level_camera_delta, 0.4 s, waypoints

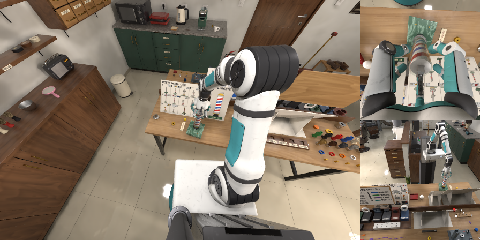R 143 698 515, -1 100 -1, -44 0 90, 68, tips 0 -42 147, 40 -12 146, 24 34 146, -24 34 147, -39 -13 147. Base. Camera 937, 0 84 54, 100 0 0

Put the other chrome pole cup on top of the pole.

R500497500500500500506t500498500i503499500m502503500r498502500l497499500 B500500500
